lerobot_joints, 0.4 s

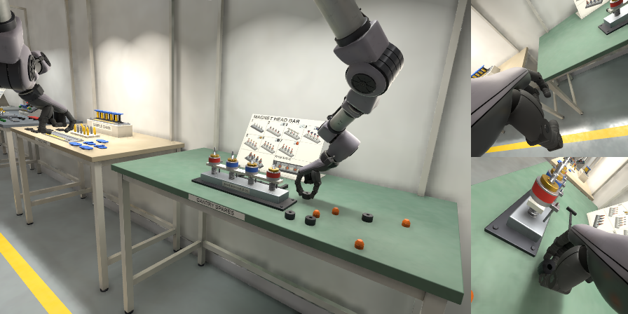R joints -15 46 66 95 -38 -72, 296 -559 896, 0 -1 -100, 91 41 0, 25, tips 15 28 124, 22 67 125, 5 68 125, -11 40 61, -27 38 55. L joints 32 6 67 32 -73 -47, 627 250 1066, 0 0 -100, -74 68 0, 26, tips 16 -18 109, 23 -75 110, 5 -43 74, -11 -40 66, -27 -38 59. Torso joints 717. Base. Camera -463 45 1235, 90 -38 -23, -38 -93 5
{"right_j1.pos": -14.9, "right_j2.pos": 45.6, "right_j3.pos": 66.3, "right_j4.pos": 94.7, "right_j5.pos": -38.4, "right_j6.pos": -72.1, "right_grip.pos": 26, "right_thumb_x.pos": 15.0, "right_thumb_y.pos": 28.1, "right_thumb_z.pos": 124.1, "right_index_x.pos": 22.3, "right_index_y.pos": 67.5, "right_index_z.pos": 125.2, "right_middle_x.pos": 5.0, "right_middle_y.pos": 67.7, "right_middle_z.pos": 124.9, "right_ring_x.pos": -11.4, "right_ring_y.pos": 40.1, "right_ring_z.pos": 60.6, "right_little_x.pos": -27.1, "right_little_y.pos": 37.5, "right_little_z.pos": 55.0, "left_j1.pos": 32.3, "left_j2.pos": 6.1, "left_j3.pos": 67.2, "left_j4.pos": 31.8, "left_j5.pos": -73.2, "left_j6.pos": -46.8, "left_grip.pos": 27, "left_thumb_x.pos": 15.8, "left_thumb_y.pos": -17.9, "left_thumb_z.pos": 108.6, "left_index_x.pos": 23.5, "left_index_y.pos": -74.9, "left_index_z.pos": 109.9, "left_middle_x.pos": 5.0, "left_middle_y.pos": -43.4, "left_middle_z.pos": 74.2, "left_ring_x.pos": -11.3, "left_ring_y.pos": -40.1, "left_ring_z.pos": 65.7, "left_little_x.pos": -27.0, "left_little_y.pos": -37.6, "left_little_z.pos": 59.2, "t1.pos": 717.0, "forward.pos": 0.0, "left.pos": 0.0, "turn_left.pos": 0.0}

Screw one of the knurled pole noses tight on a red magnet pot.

{"right_j1.pos": -31.4, "right_j2.pos": 67.1, "right_j3.pos": 89.9, "right_j4.pos": 105.7, "right_j5.pos": -32.4, "right_j6.pos": -62.2, "right_grip.pos": 10, "right_thumb_x.pos": 16.0, "right_thumb_y.pos": 35.8, "right_thumb_z.pos": 122.4, "right_index_x.pos": 22.3, "right_index_y.pos": 64.0, "right_index_z.pos": 124.5, "right_middle_x.pos": 5.0, "right_middle_y.pos": 64.2, "right_middle_z.pos": 124.2, "right_ring_x.pos": -11.4, "right_ring_y.pos": 41.1, "right_ring_z.pos": 57.2, "right_little_x.pos": -27.1, "right_little_y.pos": 38.5, "right_little_z.pos": 52.4, "left_j1.pos": 32.3, "left_j2.pos": 6.1, "left_j3.pos": 67.2, "left_j4.pos": 31.8, "left_j5.pos": -73.2, "left_j6.pos": -46.8, "left_grip.pos": 27, "left_thumb_x.pos": 15.7, "left_thumb_y.pos": -18.1, "left_thumb_z.pos": 108.6, "left_index_x.pos": 23.8, "left_index_y.pos": -74.9, "left_index_z.pos": 109.9, "left_middle_x.pos": 5.0, "left_middle_y.pos": -43.3, "left_middle_z.pos": 73.5, "left_ring_x.pos": -11.5, "left_ring_y.pos": -39.9, "left_ring_z.pos": 65.5, "left_little_x.pos": -27.3, "left_little_y.pos": -37.6, "left_little_z.pos": 58.7, "t1.pos": 717.1, "forward.pos": 0.0, "left.pos": 0.1, "turn_left.pos": 0.0}
